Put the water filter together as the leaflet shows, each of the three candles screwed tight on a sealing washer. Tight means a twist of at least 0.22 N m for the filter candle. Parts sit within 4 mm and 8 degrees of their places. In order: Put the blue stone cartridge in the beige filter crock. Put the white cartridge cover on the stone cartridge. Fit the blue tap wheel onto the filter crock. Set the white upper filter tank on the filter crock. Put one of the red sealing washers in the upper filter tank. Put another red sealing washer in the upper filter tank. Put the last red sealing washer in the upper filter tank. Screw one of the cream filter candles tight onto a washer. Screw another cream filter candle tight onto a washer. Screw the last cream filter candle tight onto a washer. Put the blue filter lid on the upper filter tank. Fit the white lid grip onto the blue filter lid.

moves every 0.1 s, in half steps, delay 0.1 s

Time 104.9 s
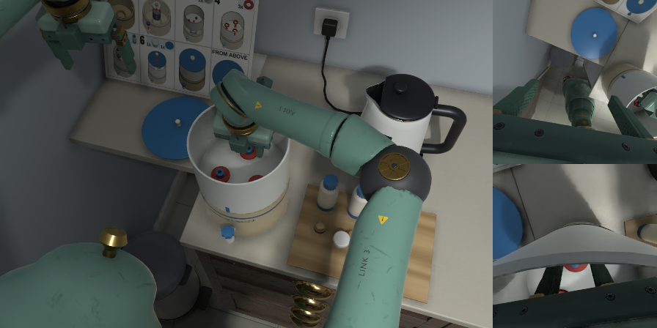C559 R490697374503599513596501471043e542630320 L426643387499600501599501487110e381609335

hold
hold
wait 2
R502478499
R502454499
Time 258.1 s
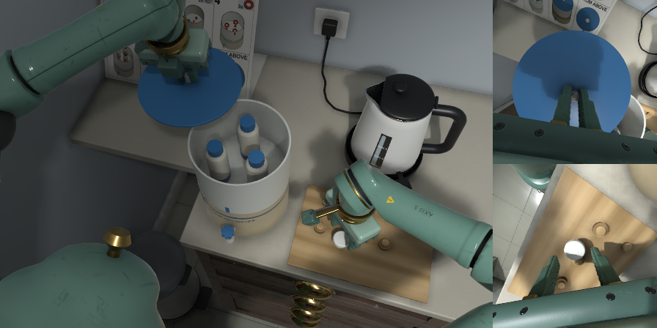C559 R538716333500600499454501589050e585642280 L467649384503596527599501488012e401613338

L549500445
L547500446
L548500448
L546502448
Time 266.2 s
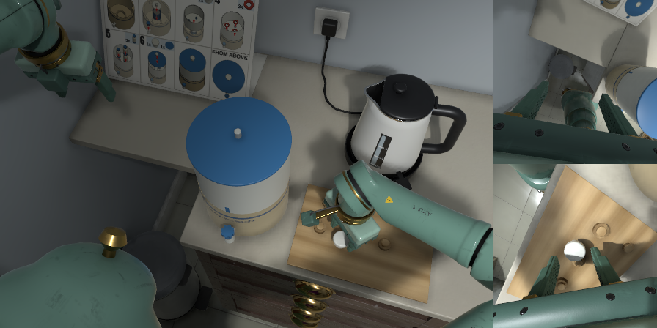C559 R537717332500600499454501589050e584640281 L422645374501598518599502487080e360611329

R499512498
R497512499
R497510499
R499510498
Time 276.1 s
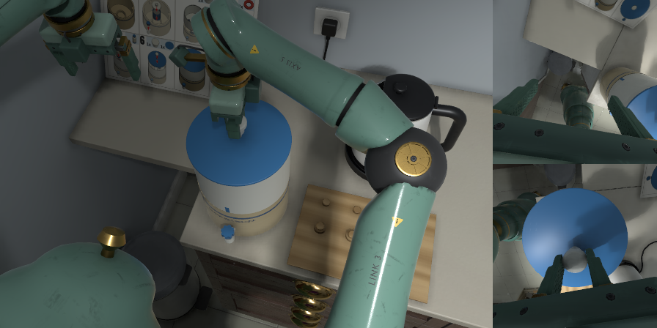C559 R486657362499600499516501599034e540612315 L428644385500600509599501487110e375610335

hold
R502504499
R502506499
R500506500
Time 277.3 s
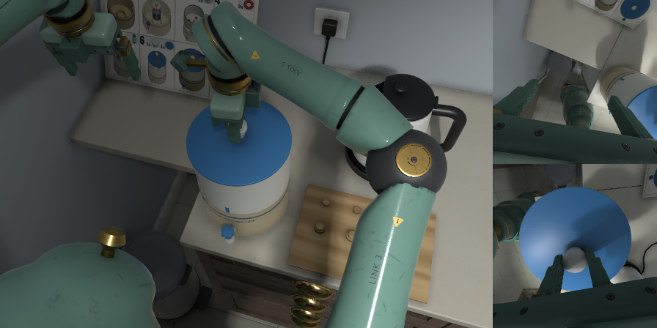C559 R486660362499600499516502599034e541614316 L428644385500600509599501487110e375610335

R500504500
R500504500
R500504500
R500504500
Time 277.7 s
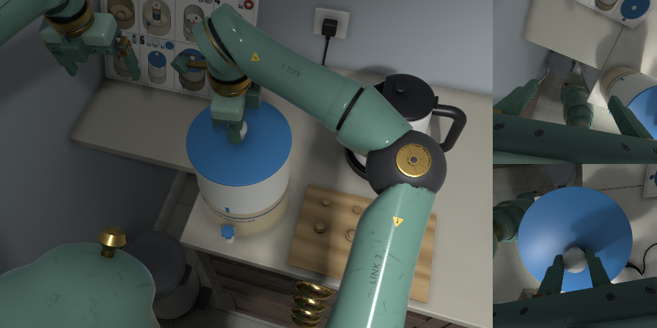C559 R486661362499600499516502599034e541615316 L428644385500600509599501487110e375610335

R500506500
R500508500
R500510500
hold
R500500500
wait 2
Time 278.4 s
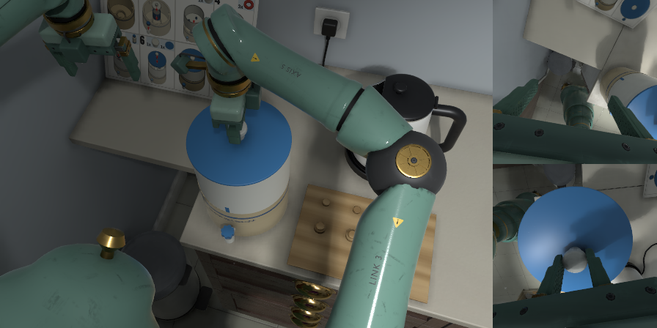C559 R486661362499600499516501599034e541615316 L428644385500600509599501487110e375610335

hold
hold
hold
R500500500500500500526
hold
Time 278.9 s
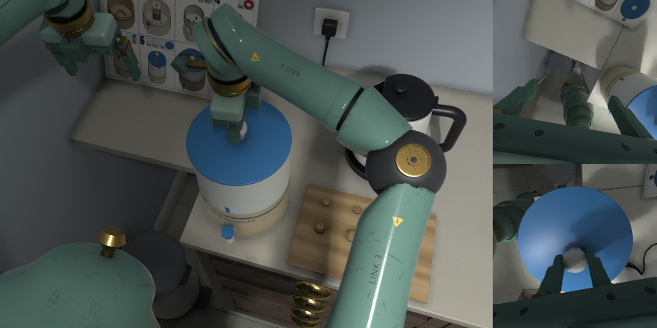C559 R486661362499600499516501599034e541615316 L428644385500600509599501487110e375610335

hold
hold
R501498497
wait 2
R499484498
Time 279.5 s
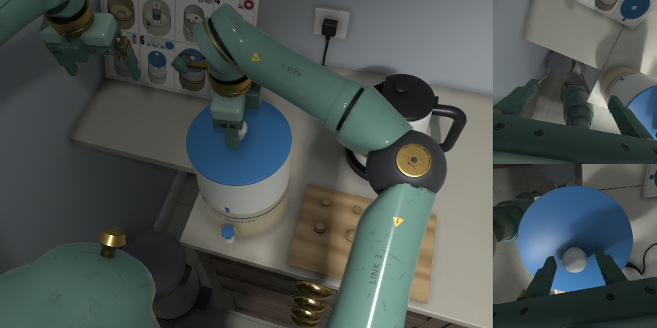C559 R486661362499600499516501599060e541615316 L428644385500600509599501487110e375610335

R499466498502500499500
R503446496
R508438494501498497508
R530448489499492498500
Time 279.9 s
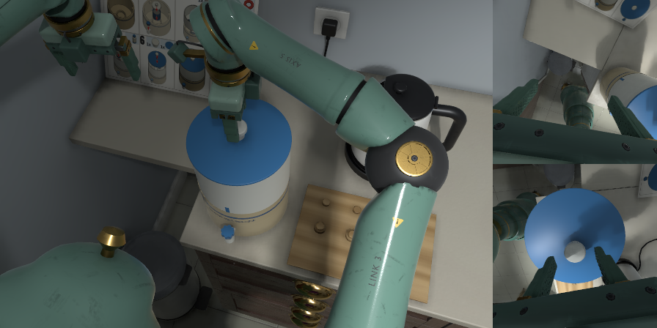C559 R487653362500600500516501599060e540611315 L428644385500600509599501487110e375610335

R554468487500486500510
R567486483500482500500
R571496481500482500508
R568498480500482500500
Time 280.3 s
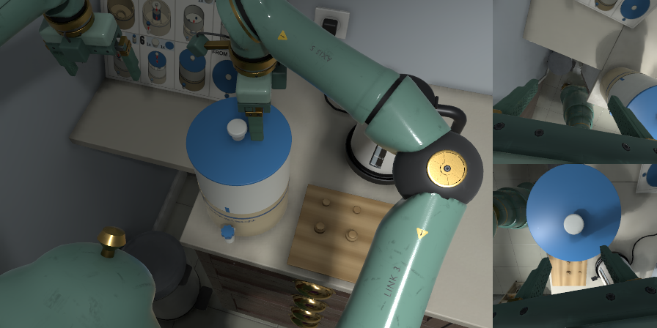C559 R498647359500600500505500600085e546606310 L428644385500600509599501487110e375610335

R568498480500482500508
R571498481499480498500
R574498479499480498508
R573498480500482500500
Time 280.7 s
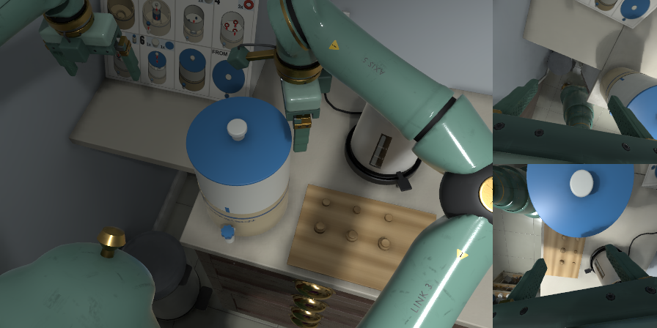C559 R513647355500600500490500600101e558606302 L428644385500600509599501487110e375610335

R568500480500482500506
R560500482499484498500
R554498483499486498503
R540496487500490500500
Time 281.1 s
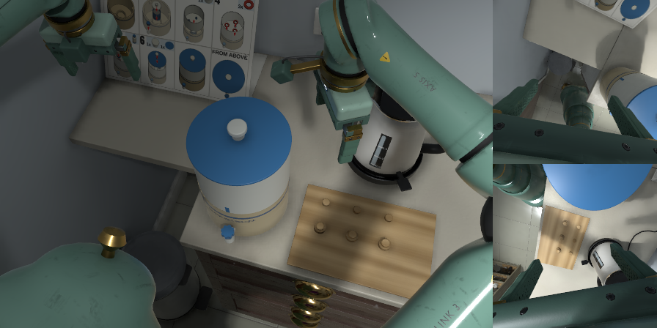C559 R528647351500600500478500597110e567607294 L428644385500600509599501487110e375610335

R529498490500492500500
hold
R504500498
hold
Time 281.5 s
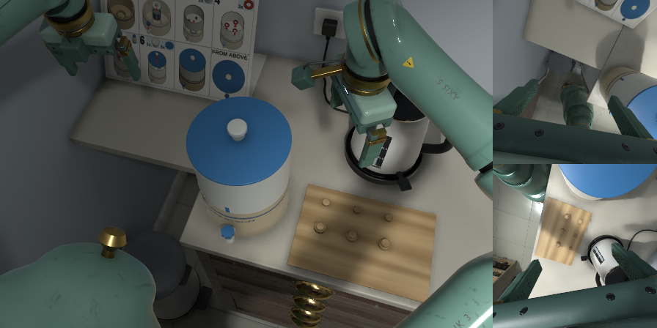C559 R533646350500600500473500596110e570607290 L428644385500600509599501487110e375610335

hold
hold
hold
hold
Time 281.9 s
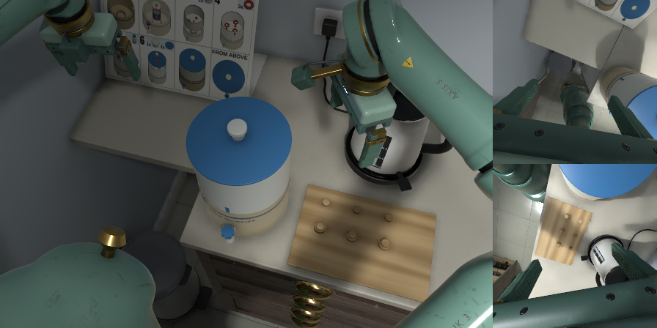C559 R533647350500600500473500596110e570607290 L428644385500600509599501487110e375610335

hold
hold
hold
hold
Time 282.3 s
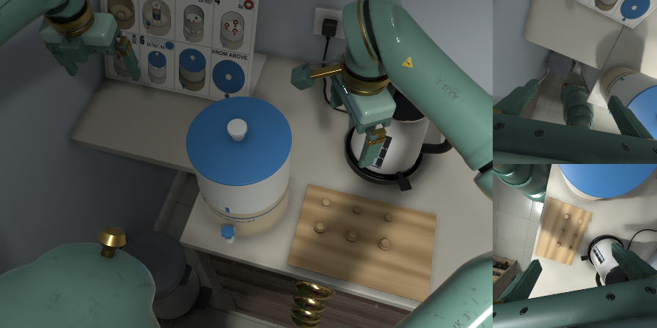C559 R533647350500600500473500596110e570607290 L428644385500600509599501487110e375610335

done
